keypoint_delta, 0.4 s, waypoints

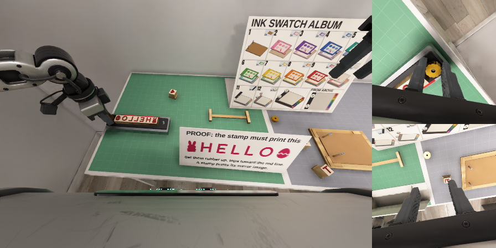R 373 179 246, 0 100 0, 100 0 -3, 47. L -282 375 250, 0 100 0, -54 0 84, 25. Base. Head 0 59. Camera 420, 0 86 52, 100 0 0

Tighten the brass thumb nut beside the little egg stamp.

R500500500 L500500501514500502486500499 B500500500
